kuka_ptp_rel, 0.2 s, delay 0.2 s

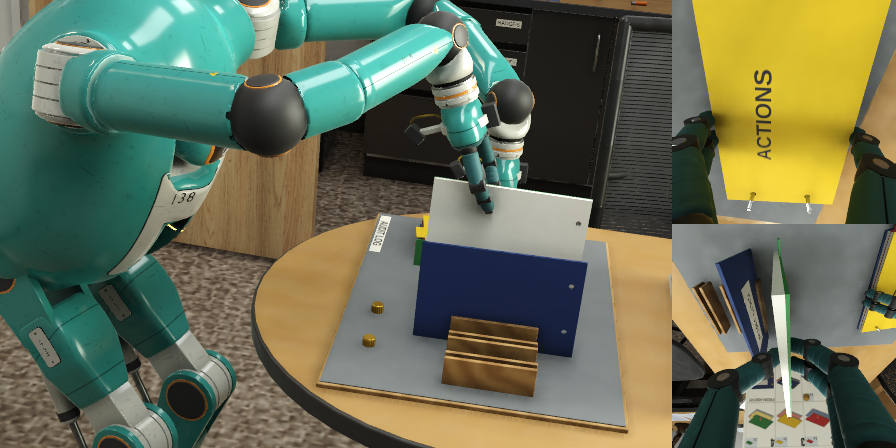R joints 118 42 -66 89 77 -89 -31, 600 0 939, 36 9 -93, -24 97 0, 1, tips 0 -9 145, 12 9 146, -12 10 146. L joints 102 72 -81 96 -88 75 159, 546 267 765, 0 -1 -100, -38 93 -1, 126, tips 0 77 144, 12 -78 144, -12 -78 145. Torso joints 367. Base. Camera 971 -1397 1521, -36 84 -40, 91 42 6

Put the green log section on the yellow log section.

R: PTP_REL {A1 2.92, A2 -0.49, A3 2.22, A4 -3.18, A5 2.27, A6 -2.40, A7 -2.11}
R: GRIP(0.0)
L: PTP_REL {A1 -0.12, A2 -0.02, A3 -0.04, A4 0.10, A5 -0.11, A6 -0.13, A7 0.11}
L: SET_thumb({thumb_x 0.0, thumb_y 12.1, thumb_z -8.3})
L: SET_index({index_x 0.0, index_y -10.4, index_z -6.7})
L: SET_middle({middle_x 0.0, middle_y -10.5, middle_z -6.7})
